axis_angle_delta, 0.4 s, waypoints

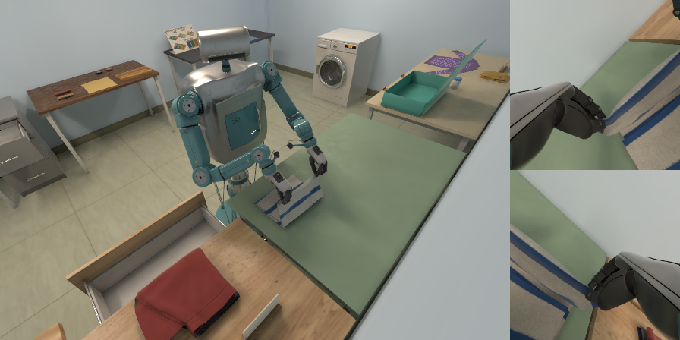R 507 -123 956, 6 -1 -100, 100 -5 6, 1, tips 15 41 122, 19 58 125, 3 55 124. L 512 105 955, 6 0 -100, -100 3 -6, 0, tips 16 -40 123, 24 -52 126, 5 -51 125. Base. Camera 963 -638 1745, -58 47 -67, 68 73 -7

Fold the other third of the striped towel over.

right position: -2.8 0.1 -1.6; rotation: 0.08 -1.00 0.01 0.6; gripper: 0.0; thumb: 0.3 2.2 -1.0; index: 0.1 -1.7 -0.7; middle: 0.1 -0.8 -0.4
left position: -2.9 0.1 -1.6; rotation: -0.19 -0.98 -0.03 0.7; thumb: 0.2 -2.5 -1.2; index: -0.5 1.9 -0.9; middle: 0.0 0.9 -0.5
